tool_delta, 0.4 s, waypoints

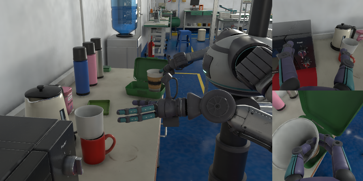R 139 389 1269, -44 59 68, 88 11 47, 0, tips 0 -5 95, 8 5 96, -8 5 96. L -13 217 458, -96 15 25, 27 14 95, 83, tips 0 50 96, 8 -49 97, -8 -49 97. Camera 515, 0 36 93, 100 0 0

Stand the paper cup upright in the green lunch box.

R480503515500500500500t500510495i500492497m500492497 L500500500
